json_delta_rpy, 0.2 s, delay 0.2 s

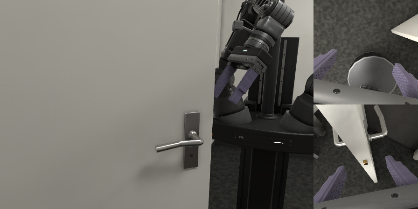R 534 -83 1109, 42 -42 -81, -70 -71 0, 78. L 530 207 1070, 0 0 -100, 0 -100 0, 110. Camera 1310 65 1264, -89 -40 -23, -41 91 0

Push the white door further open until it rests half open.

{"right": {"position": {"x": -15.7, "y": 15.6, "z": -8.9}, "rotation": {"roll": 3.1, "pitch": 3.0, "yaw": 0.1}, "grip": 1.00}}
